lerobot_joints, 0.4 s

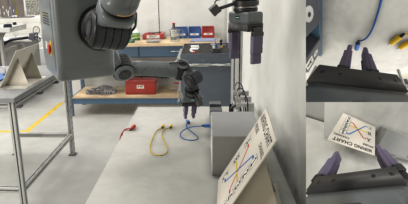R joints -10 135 20 120 -68 40 140, 389 -367 453, 0 0 -100, 0 100 0, 94. L joints 40 24 -22 52 -59 -78 140, 596 407 48, 7 37 -93, -98 21 1, 28. Torso joints 559. Base. Camera -266 -1352 643, 35 90 -26, 93 -37 -3
{"right_j1.pos": -9.8, "right_j2.pos": 135.3, "right_j3.pos": 19.8, "right_j4.pos": 119.7, "right_j5.pos": -68.3, "right_j6.pos": 40.2, "right_j7.pos": 140.0, "right_grip.pos": 100, "left_j1.pos": 39.8, "left_j2.pos": 24.5, "left_j3.pos": -21.8, "left_j4.pos": 52.4, "left_j5.pos": -59.0, "left_j6.pos": -77.7, "left_j7.pos": 140.3, "left_grip.pos": 30, "t1.pos": 558.9, "forward.pos": 0.0, "left.pos": 0.0, "turn_left.pos": 0.0}

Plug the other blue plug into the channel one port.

{"right_j1.pos": -9.8, "right_j2.pos": 135.3, "right_j3.pos": 19.8, "right_j4.pos": 119.7, "right_j5.pos": -68.3, "right_j6.pos": 40.2, "right_j7.pos": 140.0, "right_grip.pos": 100, "left_j1.pos": 40.1, "left_j2.pos": 25.2, "left_j3.pos": -23.3, "left_j4.pos": 51.2, "left_j5.pos": -57.0, "left_j6.pos": -75.7, "left_j7.pos": 138.8, "left_grip.pos": 30, "t1.pos": 558.9, "forward.pos": -0.1, "left.pos": 0.0, "turn_left.pos": 0.0}
